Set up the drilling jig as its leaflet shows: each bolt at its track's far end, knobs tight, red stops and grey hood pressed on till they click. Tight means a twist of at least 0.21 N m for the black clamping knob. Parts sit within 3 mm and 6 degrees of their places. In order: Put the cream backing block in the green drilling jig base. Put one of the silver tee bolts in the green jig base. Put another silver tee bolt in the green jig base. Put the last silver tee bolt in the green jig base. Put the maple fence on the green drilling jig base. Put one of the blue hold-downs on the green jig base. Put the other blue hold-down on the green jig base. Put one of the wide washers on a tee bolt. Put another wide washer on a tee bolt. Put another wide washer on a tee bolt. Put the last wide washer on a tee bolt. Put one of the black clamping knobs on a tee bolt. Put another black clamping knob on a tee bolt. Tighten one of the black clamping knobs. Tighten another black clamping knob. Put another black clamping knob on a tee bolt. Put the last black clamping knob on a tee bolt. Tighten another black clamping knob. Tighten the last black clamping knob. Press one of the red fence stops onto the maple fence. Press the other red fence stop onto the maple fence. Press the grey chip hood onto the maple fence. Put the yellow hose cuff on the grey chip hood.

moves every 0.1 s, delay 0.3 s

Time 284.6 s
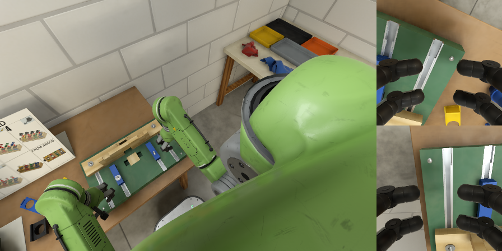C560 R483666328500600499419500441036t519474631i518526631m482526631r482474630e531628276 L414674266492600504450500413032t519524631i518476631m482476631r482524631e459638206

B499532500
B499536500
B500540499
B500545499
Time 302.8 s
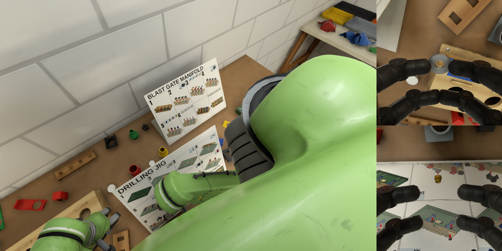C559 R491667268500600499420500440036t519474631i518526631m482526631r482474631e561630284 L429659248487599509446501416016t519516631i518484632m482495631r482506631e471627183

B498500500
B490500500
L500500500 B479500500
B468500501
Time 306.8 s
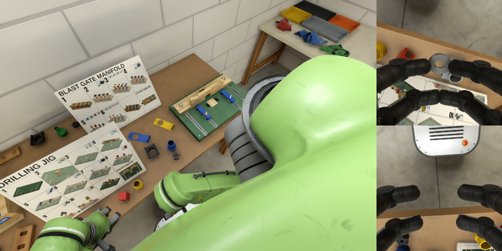C559 R491667268500600499420500440036t519474631i518526631m482526631r482474631e561630284 L429659248487599509445501417016t519516631i518484632m482495631r482506631e471627183

B500431499
B500430499
B500430499
L500500500 B500429499
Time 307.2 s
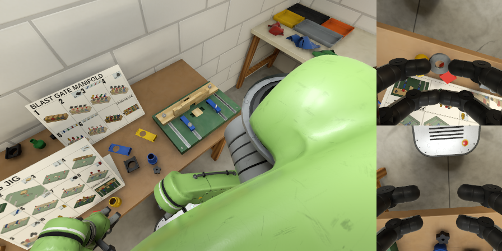C559 R491667268500600499420500440036t519474631i518526631m482526631r482474631e561630284 L429659248487599509445501417016t519516631i518484632m482495631r482506631e471627183

B500429499
Lt500496498i500508495 B500430499
B500431499
B500431499
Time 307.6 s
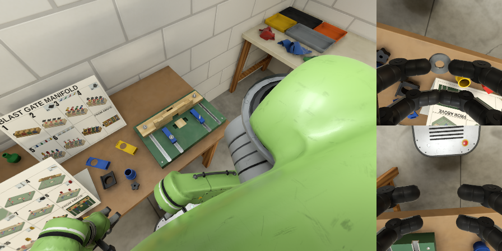C559 R491667268500600499420500440036t519474631i518526631m482526631r482474631e558630282 L429659248487599509445501417016t519516631i518484632m482495631r482506631e468627181

B500431499
B500433499
B500435499
B500436499
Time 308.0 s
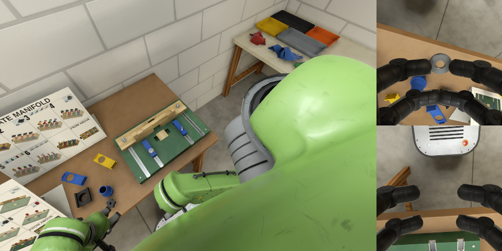C559 R491667268500600499420500440036t519474631i518526631m482526631r482474631e558630282 L429659248487599509445501417016t519516631i518485631m482495631r482506631e468627181

B500438499
B500440500
B500442500
B499445499
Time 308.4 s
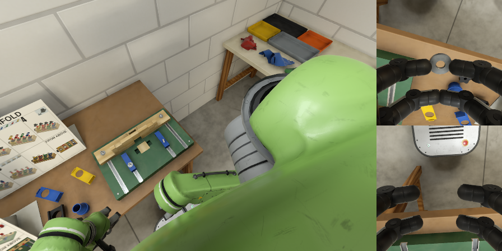C559 R491667268500600499420500440036t519474631i518526631m482526631r482474631e558630282 L429659248487599509445500417016t519516631i518485631m482495631r482506631e468627181

B499447499
B500450499
B501453500
B500456500
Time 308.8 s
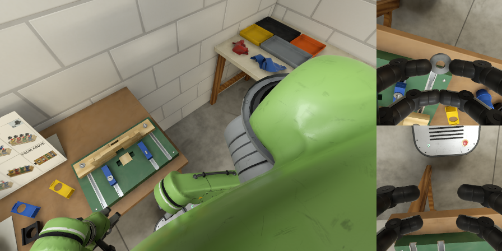C560 R491667268500600499420500440036t519474631i518526631m482526631r482474631e561630284 L429659248487599509445500417016t519516631i518485631m482495631r482506631e471627183

B500459499
B500463499
B500466500
Li500507497 B500470500
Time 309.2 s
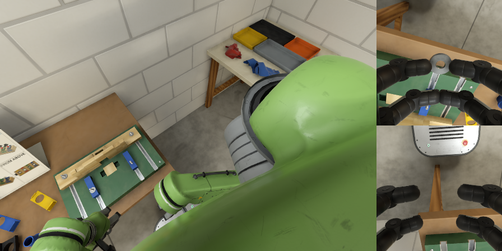C560 R491667268500600499420500440036t519474631i518526631m482526631r482474631e559630282 L429659248487599509445500417016t519516631i518485631m482495631r482506631e469627181

B500473499
B500477499
B500481500
B500485500
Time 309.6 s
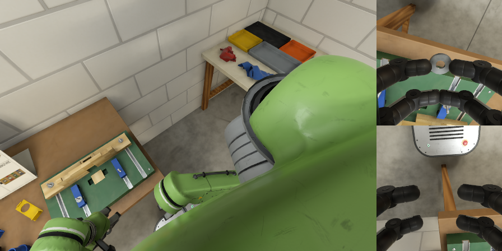C560 R491667268500600499420500440036t519474631i518526631m482526631r482474631e559630283 L428659248487599509445500417016t519516631i518485631m482495631r482506631e469627182

B500489500
B500493500
hold
hold
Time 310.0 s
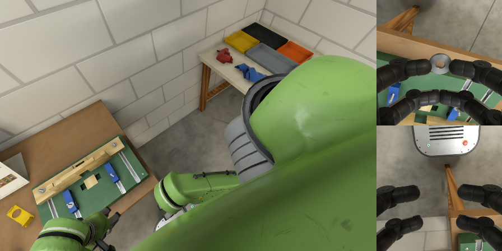C560 R491667268500600499420500440036t519474631i518526631m482526631r482474631e560630283 L429659248487599509445500417016t519516631i518485631m482495631r482506631e470627182

hold
L494505512
L490510527
L484515540500499500500
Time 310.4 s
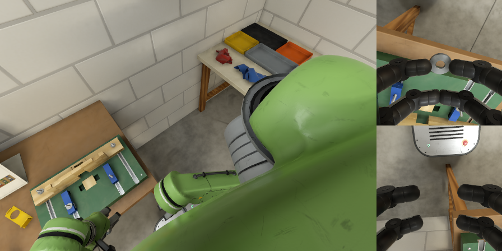C559 R491667268500600499420500440036t519474631i518526631m482526631r482474631e561630284 L429659248487599509445500417016t519516631i518485631m482495631r482506631e471627183

L480518548
L478519554
L477519556
L477519555501499501500
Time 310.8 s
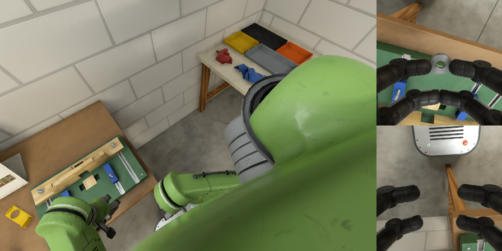C559 R491667268500600499420500440036t519474631i518526631m482526631r482474631e561630284 L422665263487599509446500416016t519516631i518485631m482495631r482506631e462634197

L477519553
L480517547
L484515539
L490514524
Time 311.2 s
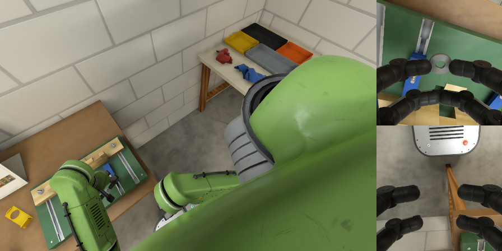C559 R491667268500600499420500440036t519474631i518526631m482526631r482474631e561630284 L413674286487599508447499415016t519516631i518485631m482495631r482506631e452639218

L496513510
L499508502
L500502499501500500500
Lt500495496i500506497
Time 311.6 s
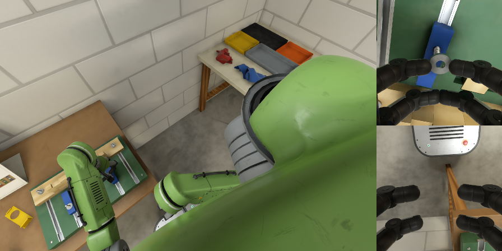C560 R491667268500600499420500440036t519474631i518526631m482526631r482474631e561630283 L408680297487599508447500416016t519516631i518485631m482495631r482506631e447639227

hold
hold
L501501500
L501503500500499500500
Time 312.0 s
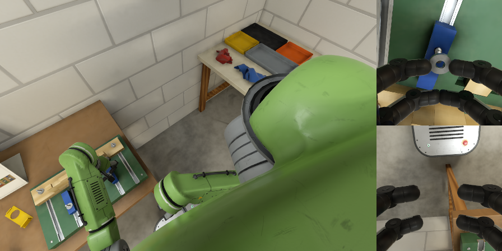C559 R491667268500600499420500440036t519474631i518526631m482526631r482474631e561630284 L408681298487599509447500415016t519516631i518484631m482495631r482506631e447640227

L501503500
L501503499
L501504499
L501505499
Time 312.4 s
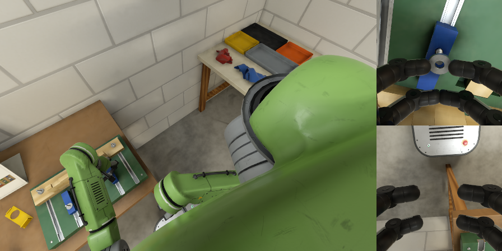C560 R491667268500600499420500440036t519474631i518526631m482526631r482474631e561630284 L408682298486599509447500415016t519516630i518484631m482495631r482506631e447640227

L500505500
L500506500
L499507499
L499507499
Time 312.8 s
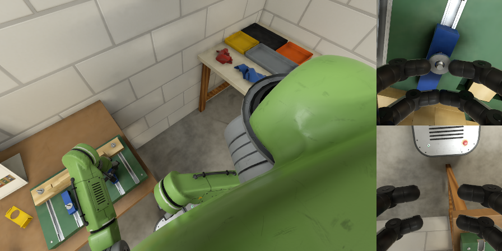C559 R491667268500600499420500440036t519474631i518526631m482526631r482474631e561630284 L408684298486599509447500415016t519516630i518484631m482495631r482506631e447640227

hold
L500501500
hold
hold
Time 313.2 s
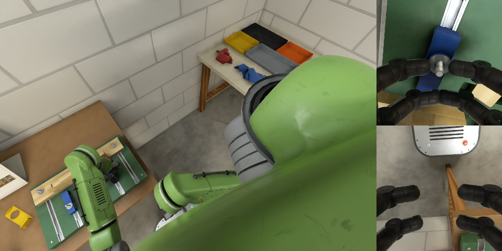C560 R491667268500600499420500440036t519474631i518526631m482526631r482474631e561630284 L408687298486599509447500415016t519516630i518484631m482495631r482506631e448641226

Lt500496498
hold
hold
L501499498
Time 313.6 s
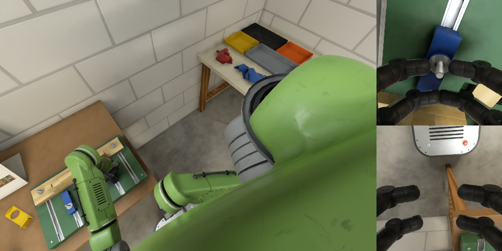C560 R491667268500600499420500440036t519474631i518526631m482526631r482474631e561630284 L408687298486599509447500415016t519516630i518484631m482495631r482506631e447641226

hold
hold
hold
Lt500498499i500504498m500504498r500496498
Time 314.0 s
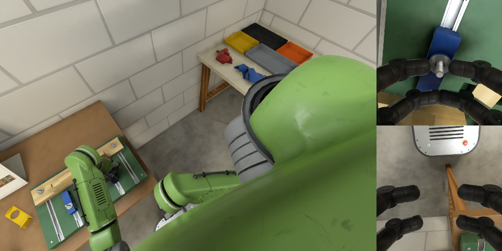C560 R491667268500600499420500440036t519474631i518526631m482526631r482474631e561630284 L408687298486599509447500415016t519516630i518484631m482495631r482506631e448641226

Lt500500499i500501500m500501500r500499500
Lt500501500i500499500m500499500r500501500
Lt500502500i500498500m500498500r500502500
Lt500503500i500497500m500498499r500502499
Lt500507500i500493500m500488499r500512499
Lt500511501i500488499m500482499r500517499
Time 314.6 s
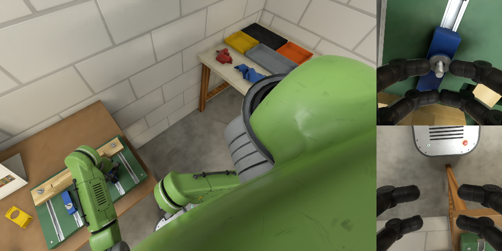C560 R491667268500600499420500440036t519474631i518526631m482526631r482474631e561630284 L408687298486599509447500415017t519517630i518483631m482493632r482508632e448641226

Lt500508502m500483500
Lt500503501i500496500m500490500
Lt500499500i500501500
Lt500498499
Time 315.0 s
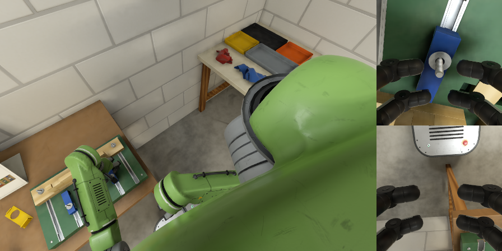C560 R491667268500600499420500440036t519474631i518526631m482526631r482474631e561630284 L408687298486599509447500415035t519526631i518475631m482481631r482520631e448641226

Lt500499499
L501495498
L501486497500499500500
L504477487499492499500
L508473470498482496500
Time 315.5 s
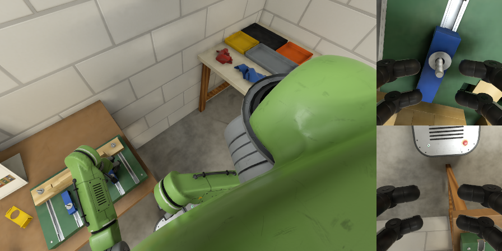C560 R491667268500600499420500440036t519474631i518526631m482526631r482474631e561630284 L408687298487599509447500415036t519526631i518474631m482474631r482526630e448641226

L511471457498475494500
L512470451498471494500e511485475
L512472454498471494500e514477473
L510477459498475494500e514474475
